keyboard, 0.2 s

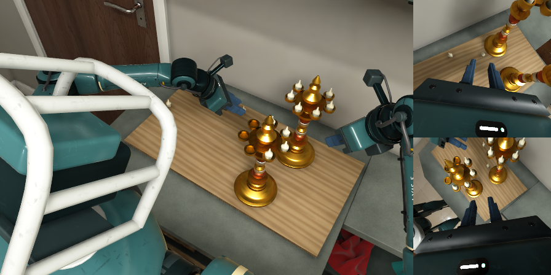R 269 583 470, -25 85 47, 88 0 47, 26. L 89 743 710, 68 71 16, 24 -1 -97, 28. Base. Camera 927, 0 78 63, 100 0 0

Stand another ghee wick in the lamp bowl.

L> d9 f28 w36 q4
